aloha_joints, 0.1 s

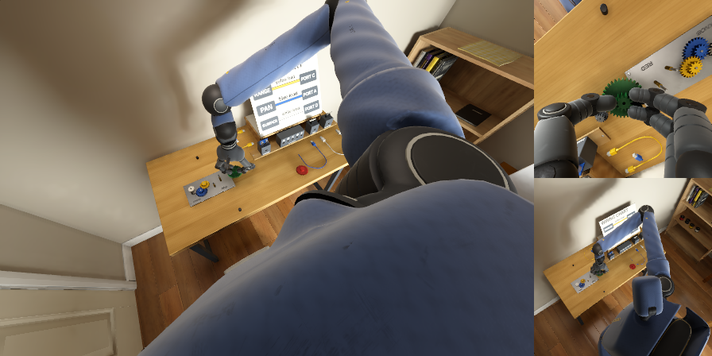R joints 94 49 -116 127 -69 -13 123, 567 -247 96, 2 1 -100, 74 67 2, 17, tips 0 -21 158, 15 18 160, -15 18 160. Torso joints 793. Base. Camera 109 -52 795, 40 -34 -85, -65 -76 0
[1.640, 0.851, -2.029, 2.210, -1.198, -0.222, 2.147, 0.11, 0.000, -0.021, 0.158, 0.015, 0.018, 0.160, -0.015, 0.018, 0.160, 0.793, 0.000, 0.000, 0.000]

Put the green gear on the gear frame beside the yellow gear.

[1.640, 0.759, -2.009, 2.174, -1.192, -0.202, 2.189, 0.01, 0.000, -0.018, 0.157, 0.015, 0.015, 0.158, -0.015, 0.015, 0.159, 0.794, 0.000, 0.000, 0.000]
